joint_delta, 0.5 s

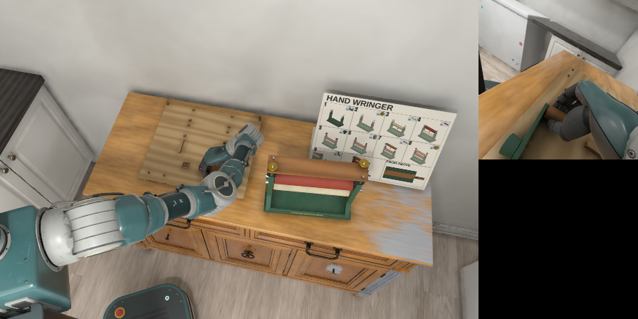R joints 19 48 -13 36 96 -96 -108, 361 -445 27, -21 25 -95, 32 93 18, 19, tips 17 30 124, 21 65 125, 4 64 125, -12 62 121, -28 61 109. Torso joints 886. Base. Camera -259 -384 1256, 47 -12 -88, -29 -96 -2

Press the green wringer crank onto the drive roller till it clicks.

R406566567685558486621485t500529488i499483494m500493498r500497499l500500500 B500500500
